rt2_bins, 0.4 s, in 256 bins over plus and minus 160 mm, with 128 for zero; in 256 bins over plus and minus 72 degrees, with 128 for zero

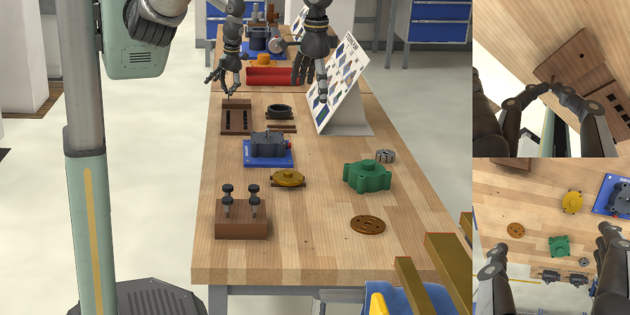R 452 -367 313, 0 0 -100, 0 100 0, 126, tips 0 -75 145, 23 74 147, 0 74 147, -23 74 147. L 429 382 67, -5 7 -100, 49 -87 -9, 2, tips 0 10 145, 23 -99 132, 0 -9 146, -23 -99 132. Base. Camera -140 -1796 806, 24 88 -41, 97 -26 1

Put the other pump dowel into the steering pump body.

0 128 128 128 128 128 128 0 128 128 128 128 128 128 128 128 128 128 128 128 129 104 150 128 128 128 255 128 127 128 128 132 131 128 128 128 128 132 131 128 128 128
